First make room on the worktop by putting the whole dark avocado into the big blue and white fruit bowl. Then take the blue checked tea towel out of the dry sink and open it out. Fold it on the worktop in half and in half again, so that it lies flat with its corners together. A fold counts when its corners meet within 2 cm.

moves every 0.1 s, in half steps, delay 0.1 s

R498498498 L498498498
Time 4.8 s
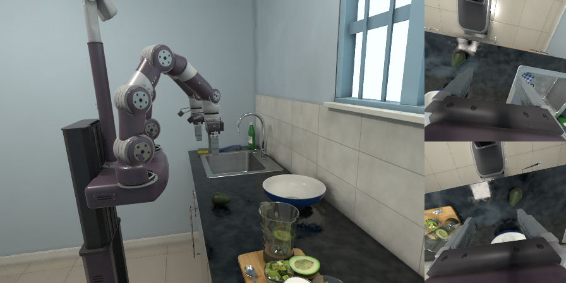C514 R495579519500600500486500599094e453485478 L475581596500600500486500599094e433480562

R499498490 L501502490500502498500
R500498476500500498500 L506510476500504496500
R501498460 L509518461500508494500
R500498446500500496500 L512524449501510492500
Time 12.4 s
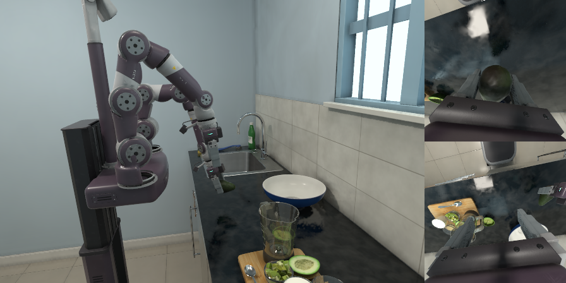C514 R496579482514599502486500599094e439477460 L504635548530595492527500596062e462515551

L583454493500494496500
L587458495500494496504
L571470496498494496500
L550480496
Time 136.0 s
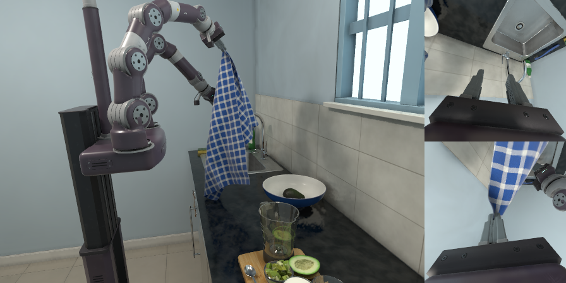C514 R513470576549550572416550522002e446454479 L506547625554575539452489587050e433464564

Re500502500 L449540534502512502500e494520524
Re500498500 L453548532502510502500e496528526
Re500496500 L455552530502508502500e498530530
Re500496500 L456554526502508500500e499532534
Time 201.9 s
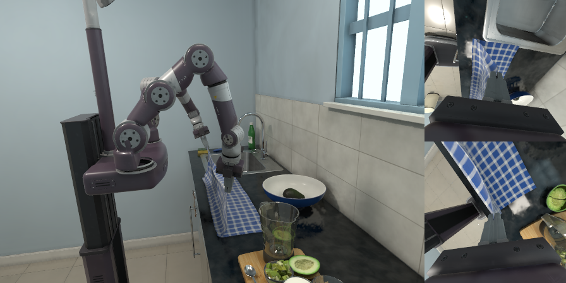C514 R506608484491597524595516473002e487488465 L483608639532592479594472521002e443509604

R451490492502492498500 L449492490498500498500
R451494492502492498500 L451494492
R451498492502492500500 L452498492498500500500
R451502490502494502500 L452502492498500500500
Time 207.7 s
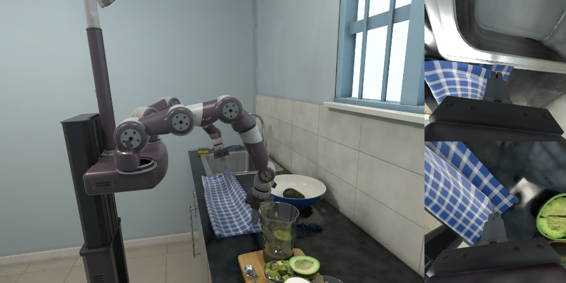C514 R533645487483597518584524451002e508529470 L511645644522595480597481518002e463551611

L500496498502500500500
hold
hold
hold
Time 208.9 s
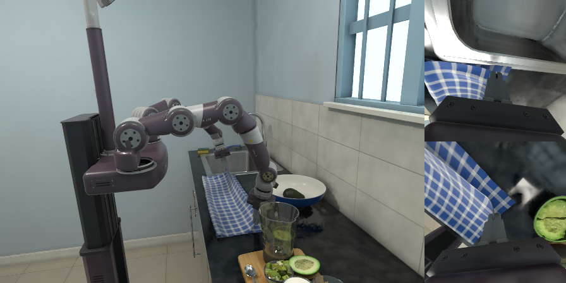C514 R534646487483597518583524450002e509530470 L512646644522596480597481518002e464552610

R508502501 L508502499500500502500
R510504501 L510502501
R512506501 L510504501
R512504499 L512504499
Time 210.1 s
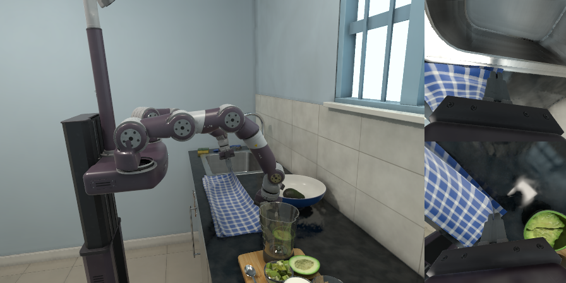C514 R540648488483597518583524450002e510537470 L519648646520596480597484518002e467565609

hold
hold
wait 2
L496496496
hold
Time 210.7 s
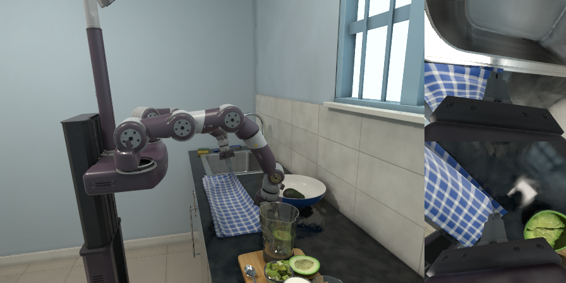C514 R540648489483597518583524450002e510537470 L519648645520596480597484518002e467564609

hold
L496496496
hold
hold
R498502498 L494498496
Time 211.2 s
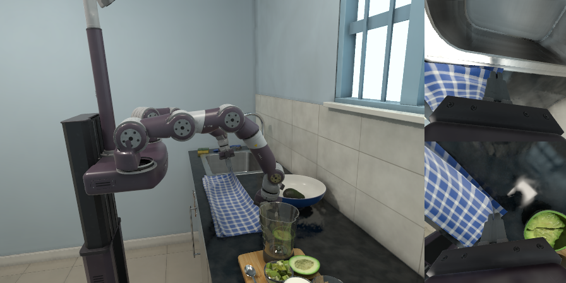C514 R540648489483597518583524450002e510537470 L519648645520596480597484518002e467564609

R496504500 L492500495
R494508501 L492502495500500498500
R492510501 L492506495
R492512501 L493506493
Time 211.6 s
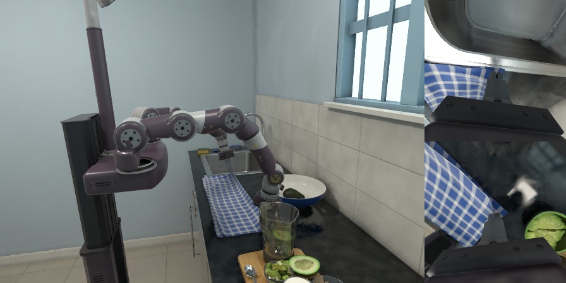C514 R540650489483597518583524450002e510538471 L518649645521596480597483518002e466563609

R492510501 L493506493500500498500
R494508500 L494504496
L496502496
R496500498
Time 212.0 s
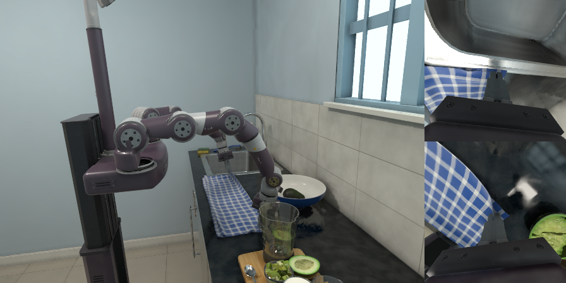C514 R539652490483597518583524450002e510539471 L517651645522595479597482518002e466563609

L496498496
hold
hold
hold
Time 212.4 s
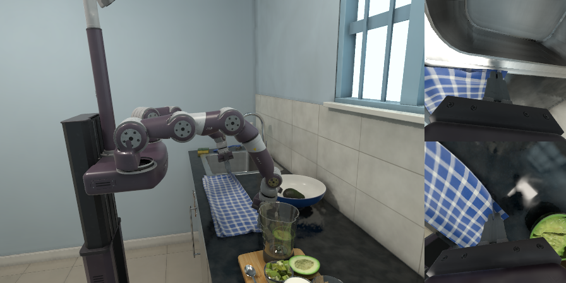C514 R539652489483597518583524450002e510539471 L517652644522595479597482518002e466564609

R502500496500500500515 L504496498502500496514
R504500494500500500512 L510494499502498494518
R507498493 L510492499500498494500
R507498493500500500507 L510492499500500496510
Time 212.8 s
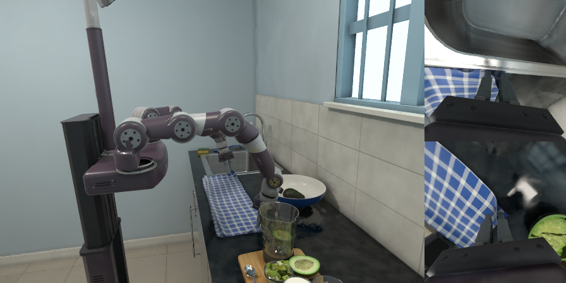C514 R540653489483597518583524450014e510540471 L519651645524595481596479519020e466563609

R505498492 L510492499500500496500
R505498492500500500507 L510494499500498494510
R505498492 L508494499500498494500
R504498494500500498507 L508492499500498494510
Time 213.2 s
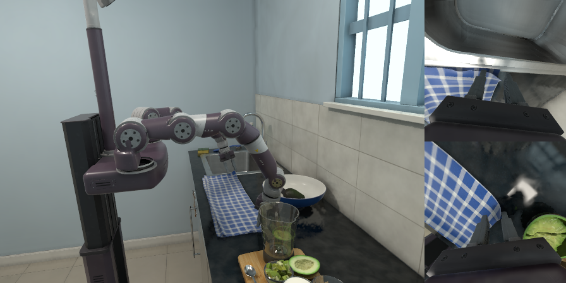C514 R541653488482597517583524450029e510541470 L522650645528594481595476519040e466564609

R504498494 L510492499500498494500
R504498494500500500500 L508492499500500494500
R502498494 L504494498
hold
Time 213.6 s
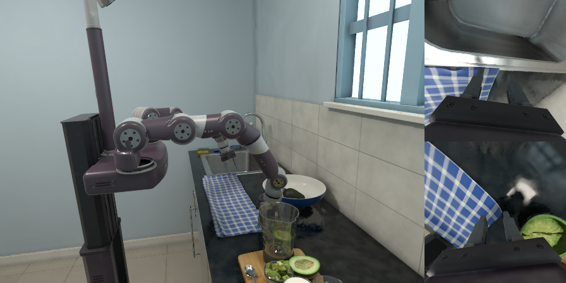C514 R543652487483597517583524450036e510542469 L524649646532593481594472520050e466565609

R498498498
hold
R496496500500500500503 L496494496500498500505
R494486500500496498500 L496484496
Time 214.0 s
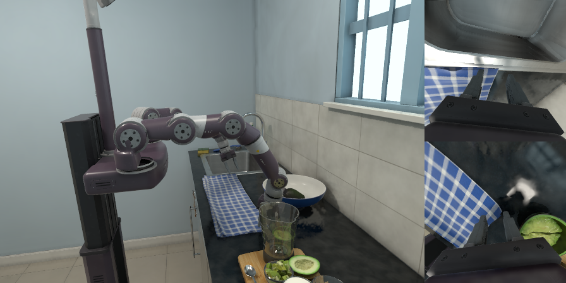C514 R543652487483597517583524450038e510542469 L524649646532593481594472520052e466565609

R492474501499490494505 L494472496
R488462505497484490500 L493462493
R483454507495480490504 L493456493
R480458504495474490500 L491458491
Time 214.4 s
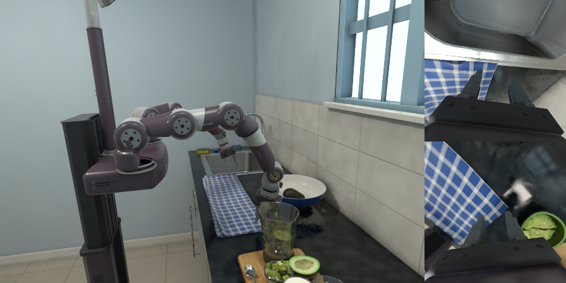C514 R541646488487598514589518457048e509534471 L523643645532593481594472521055e466557609

R476466504495468490504 L491464489500502500505
R474470500495466492500e495478512 L491470487e495478492
R472474500495464494503e485464515 L493474487
R474476500495464492500e485464515 L493478485
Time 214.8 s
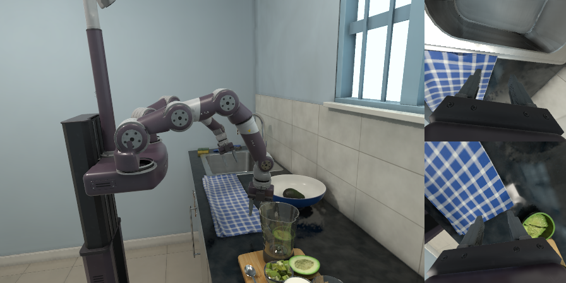C514 R536639489492599508597510480055e506523475 L522637644532593481594472520060e465548608

R474480498495464492503e487470515 L491480483
R472484498495464492500e487476511 L490484481
R474484496497464492503e487478511 L491482483
R474486496497464494500e487480509 L491482483
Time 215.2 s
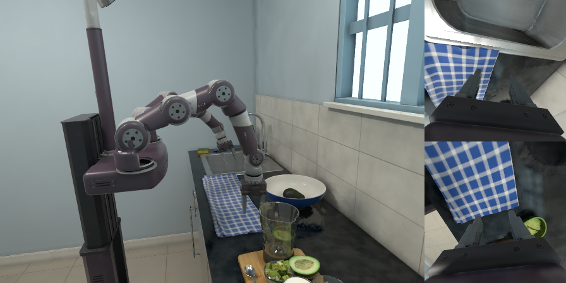C514 R530635489497600502600502508061e502516478 L520633640532593481594472520060e465542607

R474490494496464496503e491484507 L491480483500500500505
R474492494498464498500e494486503 L493480483
R475492492500464500503e494488501 L495480486
R475492490500464500500e494490498 L493482483
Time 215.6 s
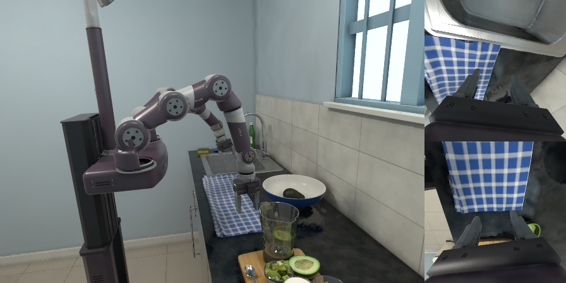C514 R525633488500600500593500536067e500511479 L519629638532593482594472520065e464536605

R473494488500464500500 L495478486
R475494486500464500500 L495480484
R475494484500464500505 L495480484500500500503
R475496484500462500500 L493482483
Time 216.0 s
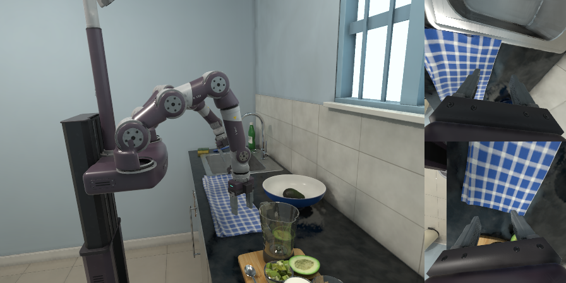C514 R520632486501600500580499560072e498508479 L518625635532593482594472520066e463531603

R475496484500462502503 L493482483
R477496482500464500500 L493482483
R476498480500464500500 L495480484500500500503
R476500480500464500500 L495480484
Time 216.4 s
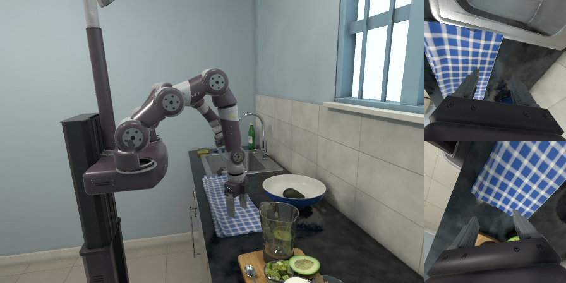C514 R515631482501600500559499581075e498506477 L518622632532593482594472520071e462526601

R478500480498464498500 L491482483
R476502478498464496500 L491482483
R478502478500466496500 L493484483
R478504476498466498500 L494482481
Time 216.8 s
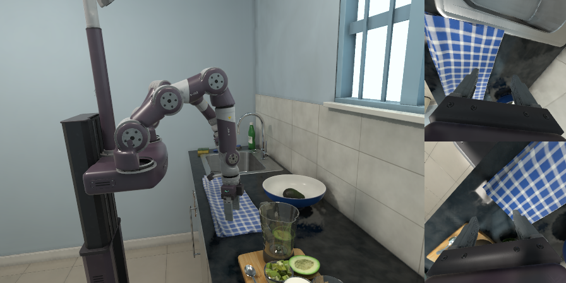C514 R510632478502600500534499594075e497506475 L516618628532593482594471520071e461522599

R476510472498464496500 L492480479500500502503
R474512470498464496500 L492480481
R477510468496464496500 L492482481
R480508472498468496500 L491484483
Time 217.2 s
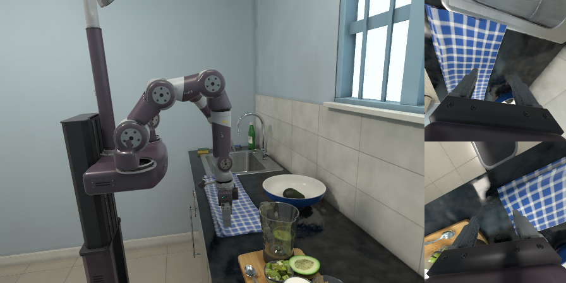C514 R505634473505600501507499600075e495507471 L515615625532593482594472520074e460517596

R484508477498474498500 L491486483
R486508481498480498500 L493490485
R489506485500486498500 L495492492
R495502492500492498500 L497494494
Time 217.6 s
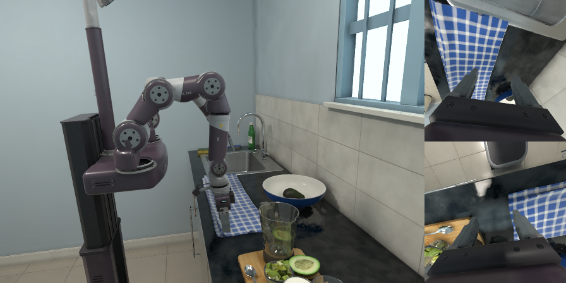C514 R502636468507600501488500599075e495509467 L514612622532593482594472520074e459514594

R496500496
hold
hold
hold
hold
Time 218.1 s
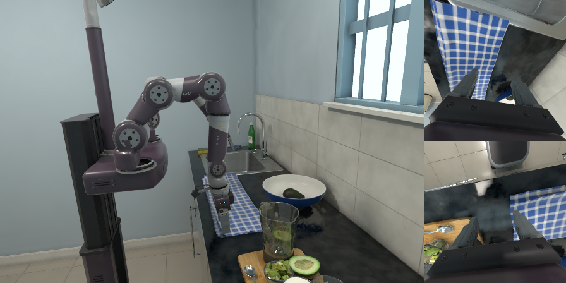C514 R501636467507600501486500599075e495509466 L514612622531593482594472520074e459513594

L498498500
hold
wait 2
L502498494498500498500
L515496485496496496500
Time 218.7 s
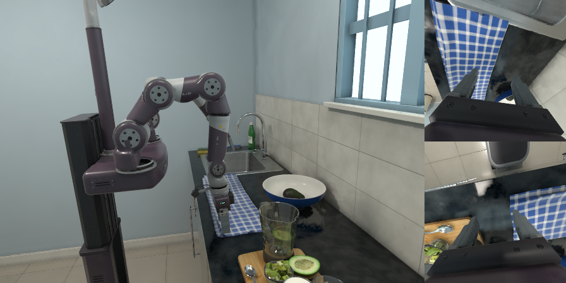C514 R501636467507600501486500599075e495509466 L514612622532593481594472520074e459513594

L535494471493490493500
L554492454487484491500
Re498500500 L573490438481476488500e531500485
Re496500500 L589488423477470486500e542498479
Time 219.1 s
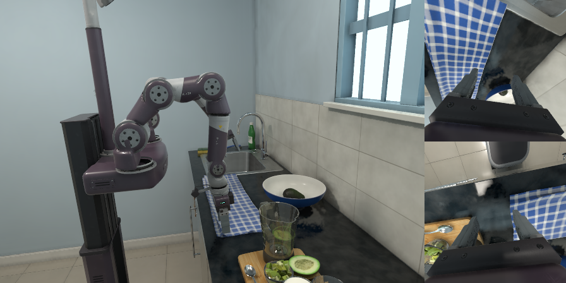C514 R501636467507600501486500599075e495509466 L524611614538590478590469531074e462514592

L598486408471464486500
L601484398465460487500
L602484388461454491500
L602484382458450493500
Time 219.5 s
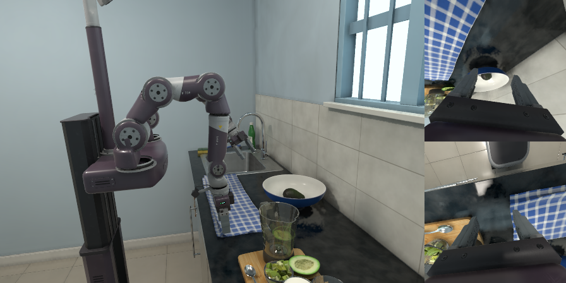C514 R501637467507600501486500599075e495510466 L546609594553580471574473562074e471515585

L600488388462446493500
L594492405474444496500
L583498423486442499500
L564506431496440506500
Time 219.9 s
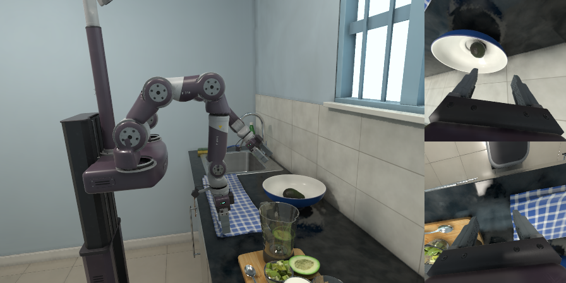C514 R501636467507600501486500599075e495509466 L568607572566572479541490591074e480518571

L534516427501444514500
L505522412502450524500
Re502500500 L475526392499458532500e536486407
L443532367499464542500e509504396
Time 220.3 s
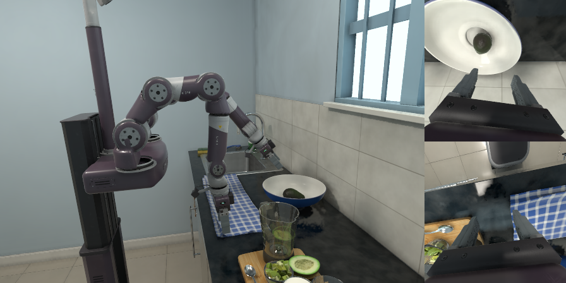C514 R501636467507600501486500599075e495509466 L574611555561579504504492600074e489516554

L404536329491470555500e499506390
L384530320487480557500
L392520345488488547500
L400510369488494543500
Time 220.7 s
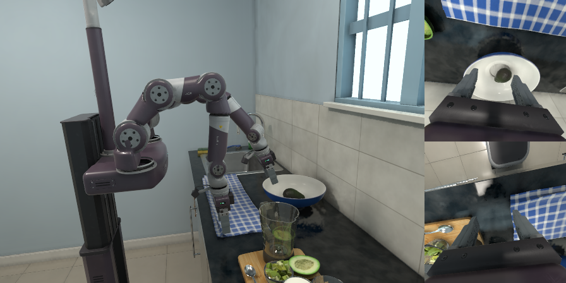C514 R501636467507600501486500599075e495509466 L556618523528596508487495599074e489517533

L411504392487498537500
L429500418490500529500
L446496443492500521500
L470496471495500512500
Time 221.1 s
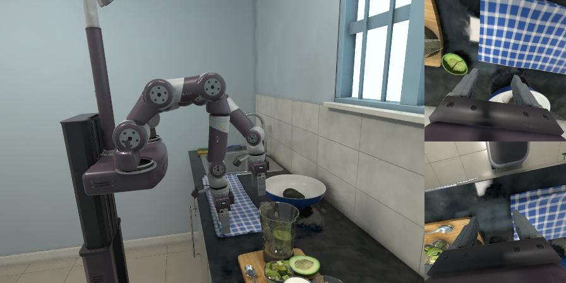C514 R501637467507600501486500599075e495509466 L538619500503600502487499599074e486518521

L489498493
hold
hold
hold
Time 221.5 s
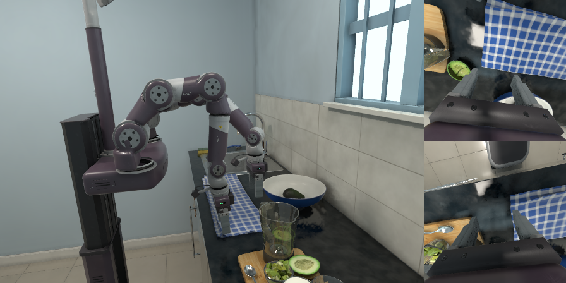C514 R501637467507600501486500599075e495509466 L536619498500600500486500599074e486518520

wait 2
L498498504
hold
L498498504
hold
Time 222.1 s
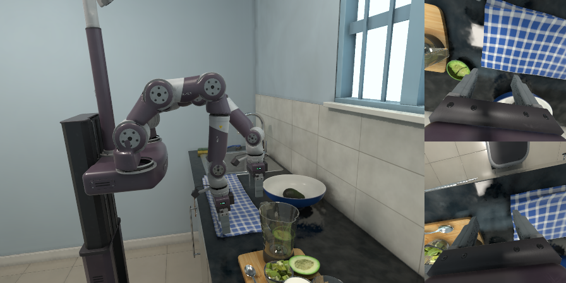C514 R501637467507600501486500599075e495509466 L536619498500600500486500599074e486518520

hold
L502510498
L504522494
L507532491
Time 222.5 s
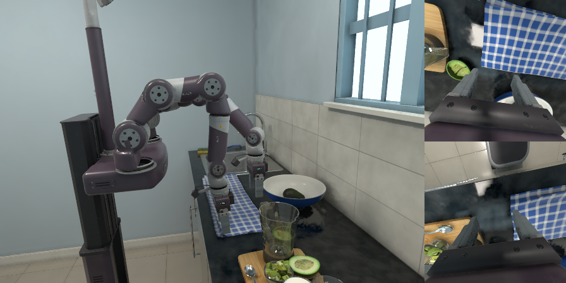C514 R501636467507600501486500599075e495509466 L536620498500600500486500599074e486519520

L511544489
L513558487
L513568485
L511574485
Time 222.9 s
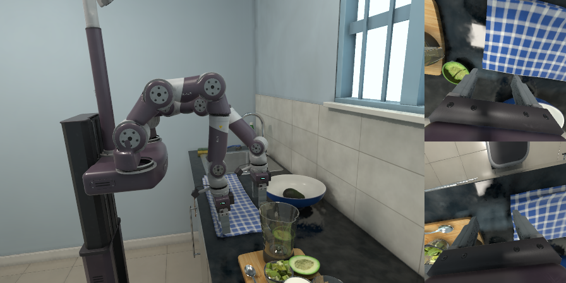C514 R501637467507600501486500599075e495509466 L539630496500600500486499599074e489530518

L509572489
L507566493
L504552496
L502540498
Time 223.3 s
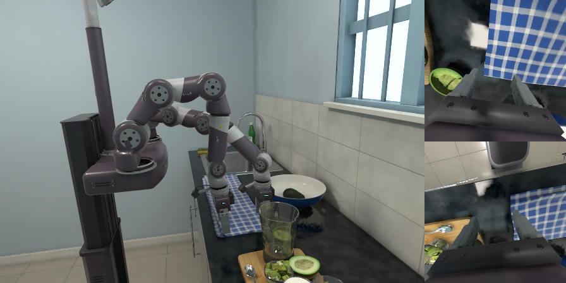C514 R501637467507600501486500599075e495509466 L541646493499600501486499599074e490549516

L500528498
L500514500498500500500
hold
hold
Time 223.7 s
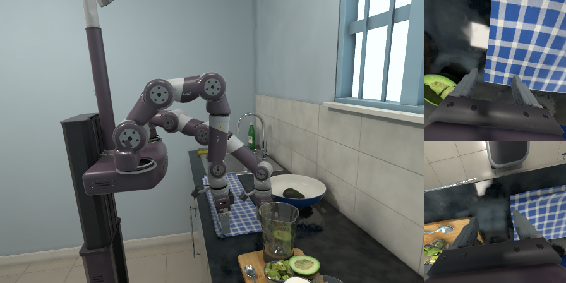C514 R501637467507600501486500599075e495509466 L542653492499600500486500599074e489559517

hold
hold
L498500502
L498504502
L496506502
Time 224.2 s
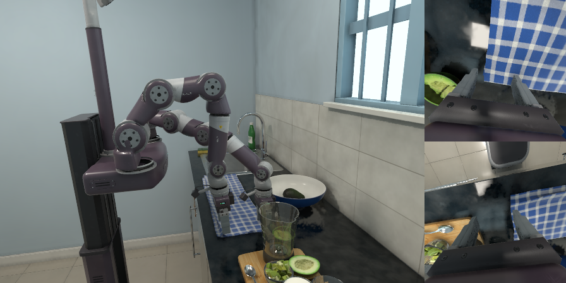C514 R501637467507600501486500599075e495509466 L542653492499600500486500599074e489559517

L496506500
L498504500
L498504502
L498504502
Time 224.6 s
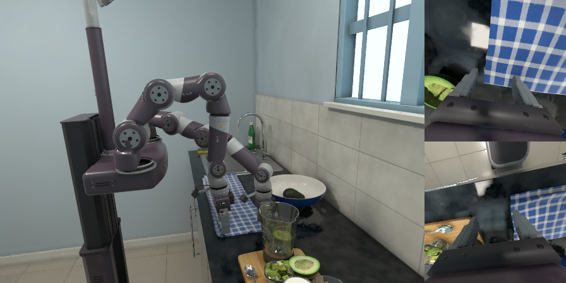C514 R501637467507600501486500599075e495509466 L542655492499600500486500599074e488562517

L498504502
L496504502
L496504502
L496498502
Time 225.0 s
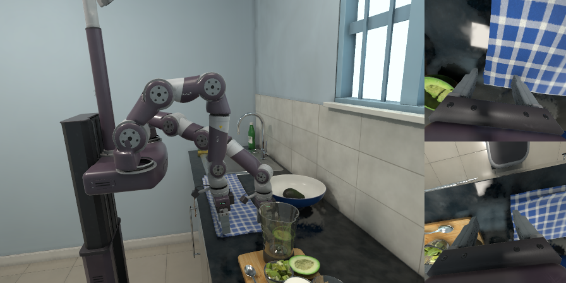C514 R501636467507600501486500599075e495509466 L542656492499600500486500599074e488564517

hold
hold
hold
hold
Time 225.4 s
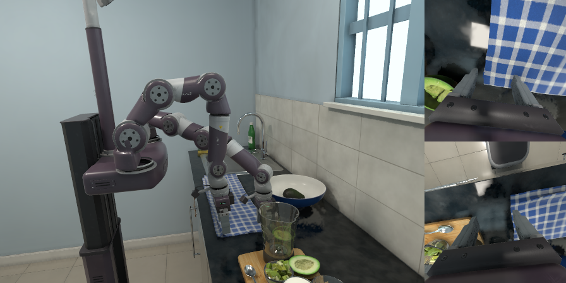C514 R502637467507600501486500599075e495509466 L542656492499600500486500599074e488563517

hold
L494498501
L492498501
L490500501
L488498501
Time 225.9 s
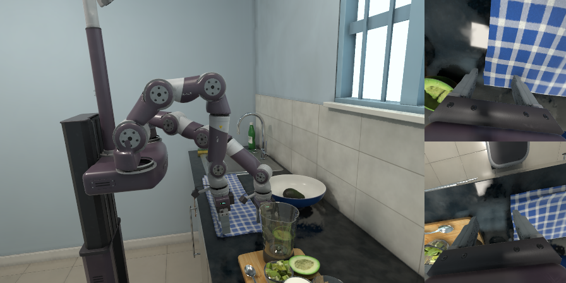C514 R501637467507600501486500599075e495509466 L542656492500600500486500599074e488562517

L488498501
L490500501
L490498501
L490498501
